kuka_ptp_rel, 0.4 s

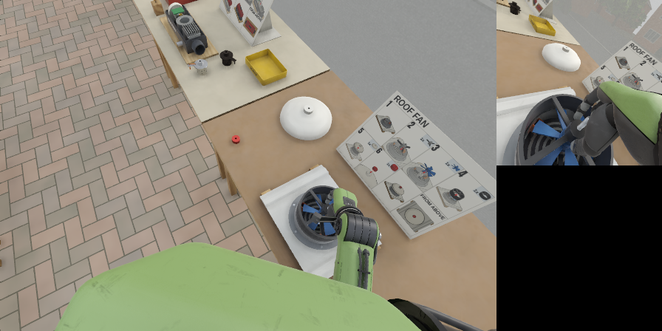R joints -18 2 115 -59 12, 387 -162 154, 1 9 -100, 99 -15 0, 19, tips 8 23 125, 21 70 126, 7 44 71, -10 41 62. Torso joints 912. Base. Camera 111 17 868, 44 12 -89, 26 -96 0

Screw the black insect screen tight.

GRIP(1.4)
SET_thumb({thumb_x -2.9, thumb_y 12.6, thumb_z 0.1})
SET_index({index_x 3.6, index_y -12.2, index_z -1.4})
